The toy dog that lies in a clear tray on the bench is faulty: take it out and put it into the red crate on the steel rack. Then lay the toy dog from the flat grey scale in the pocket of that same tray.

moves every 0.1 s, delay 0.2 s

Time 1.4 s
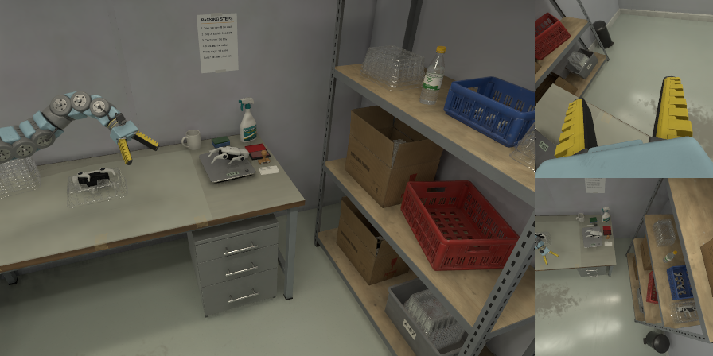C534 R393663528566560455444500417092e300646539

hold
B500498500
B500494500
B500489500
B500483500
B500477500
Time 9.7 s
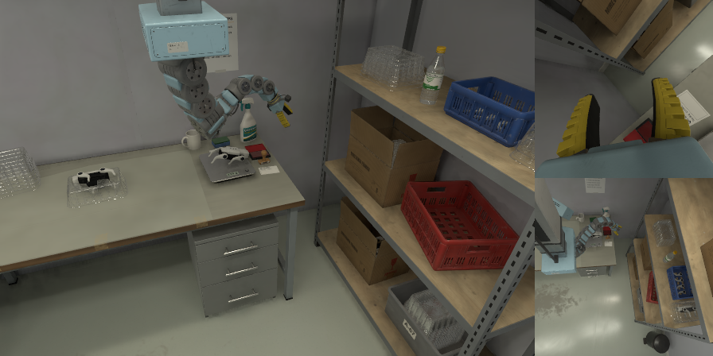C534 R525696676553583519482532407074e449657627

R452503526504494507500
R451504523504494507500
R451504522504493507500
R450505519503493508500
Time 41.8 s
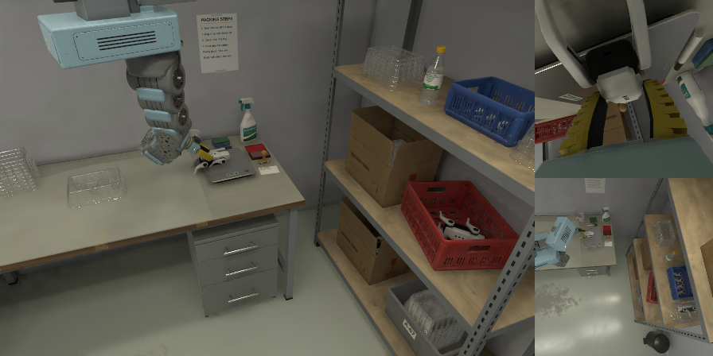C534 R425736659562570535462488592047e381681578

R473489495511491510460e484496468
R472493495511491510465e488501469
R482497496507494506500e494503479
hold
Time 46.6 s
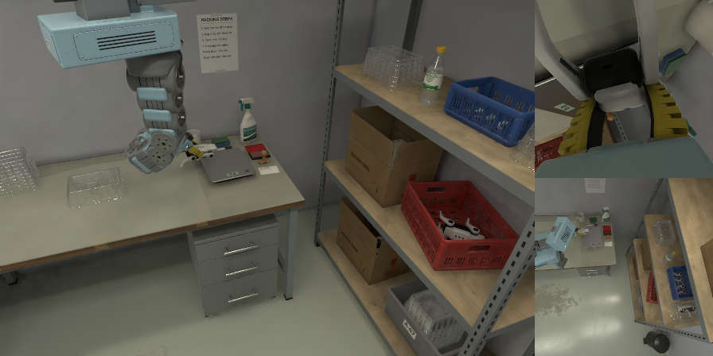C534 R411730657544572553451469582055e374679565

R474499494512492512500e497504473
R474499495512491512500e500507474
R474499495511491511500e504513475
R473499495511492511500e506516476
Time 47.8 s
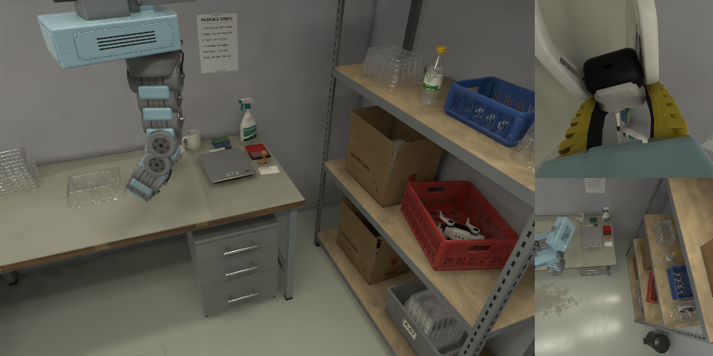C534 R378735651482541589462413532055e392704536

R488516497508494509500
R491515498505495506500
R494513499503497504500
R497509500502499502514
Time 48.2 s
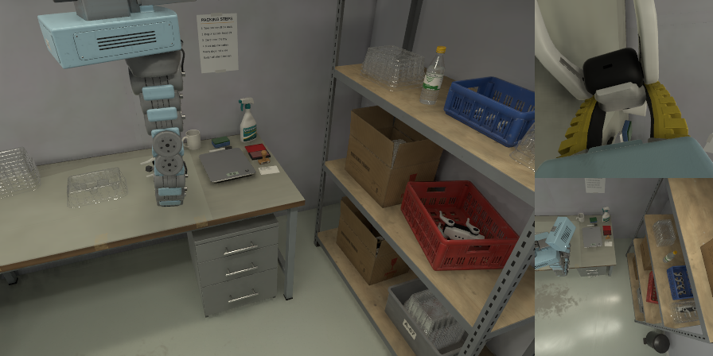C534 R372742649468527591471406518055e409712537

R499505500500500500510
R500501499
R504500496
R509500492
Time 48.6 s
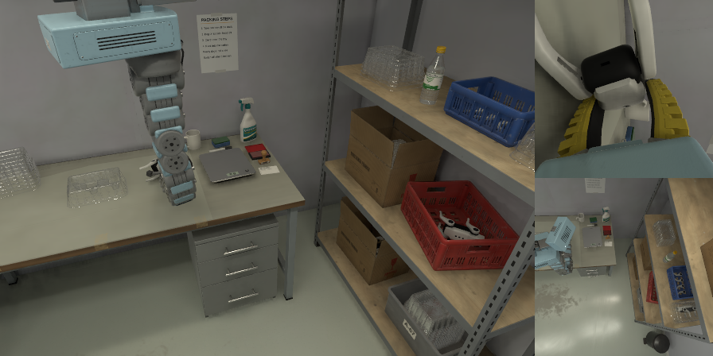C534 R370746649465523591474404514066e414714540

R514501488
R516501485
R516500485
R515498486501500501500
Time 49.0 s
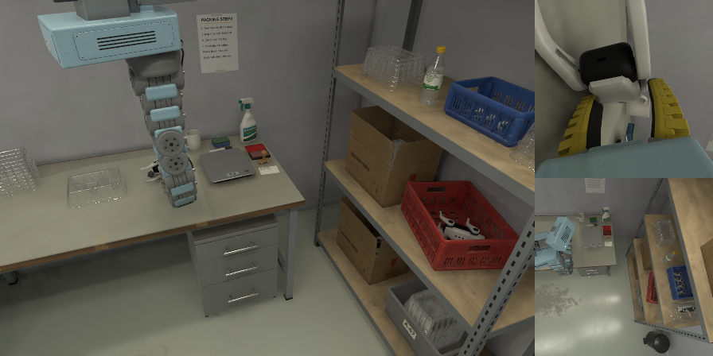C534 R375746644465524591474405515066e419714534

R516498486
R519500483
R519497483500500498500
R516492485499499496503
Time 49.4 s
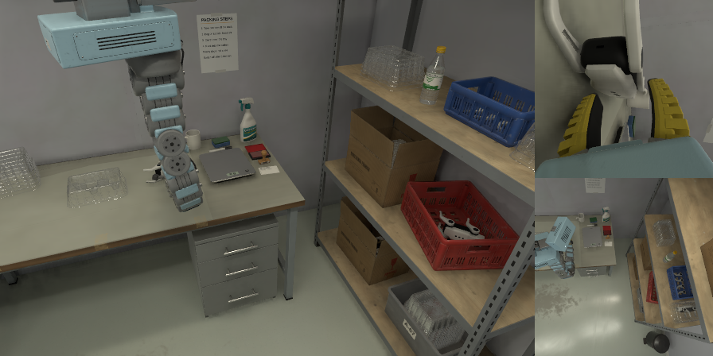C534 R381745639465523591474404514066e425713530

R510484489497499491500
R505480494496499486506
R500474500495498484500
R501473502495497483500
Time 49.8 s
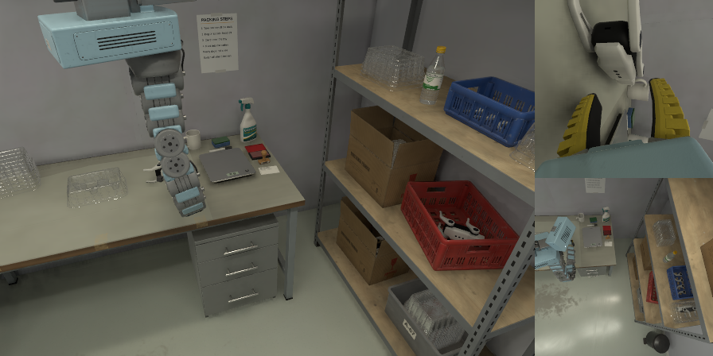C534 R388740631467530590464408518072e423710519

R499478501494498483500
R496485501494498482500
R492490501494498482500
R491495501493498482500
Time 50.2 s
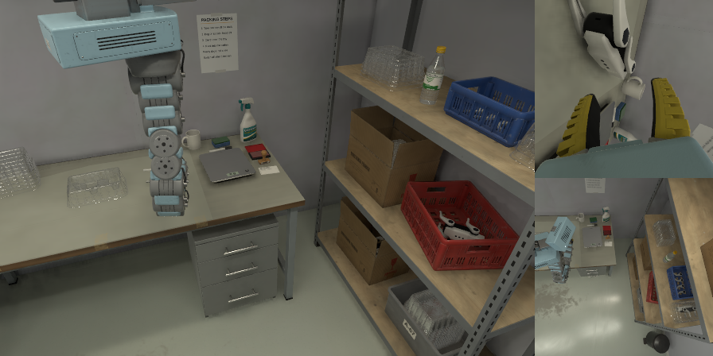C534 R388730631475545586442422524073e408703519

R489498500493498482500
R488498500494499482500
R487498500494499482500
R487499500493498482500
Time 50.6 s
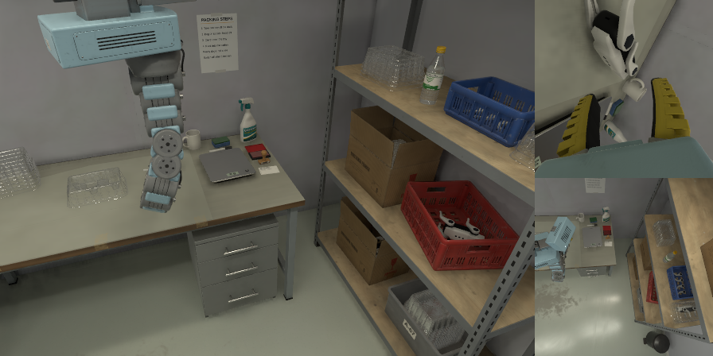C534 R383728631487558580422444528073e394698523

R488498500493498483500
R488497500494499483500
R488497500494499482500
R489497499493499483500
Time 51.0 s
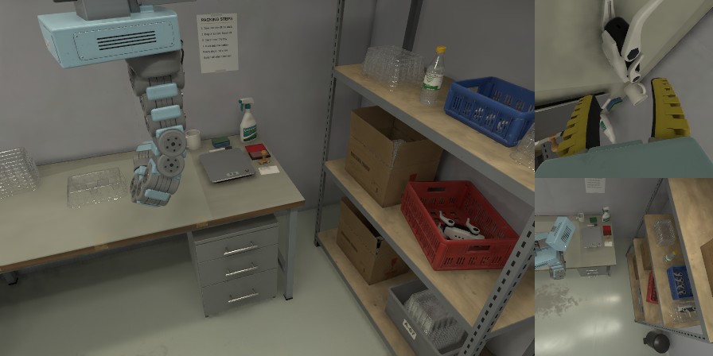C534 R378727631502567574410469530073e385694528

R490496500494499485500
R492498500495499487500
R495499500497499493500
R499499500499500498500
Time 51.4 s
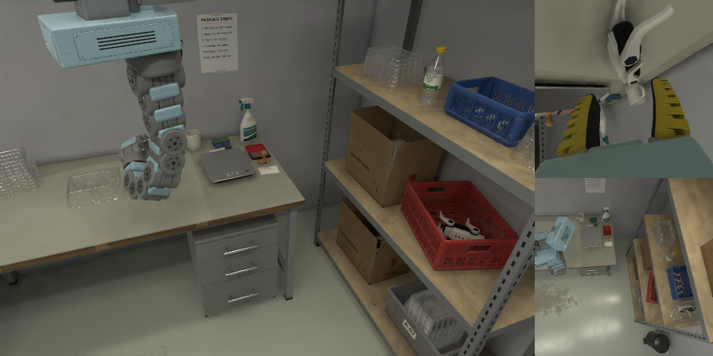C534 R373726631518570569405495530073e379694534

hold
hold
R499504512500502500500
R498510523500504500500
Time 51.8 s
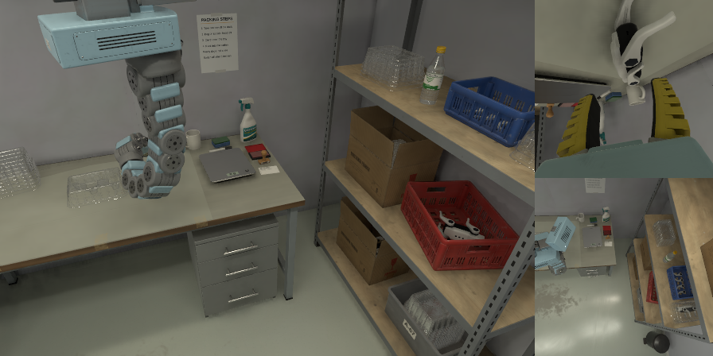C534 R372725631521571568404500530073e379693535

R498517525500504500500
R499525519
R500528513
R501526508500500501500
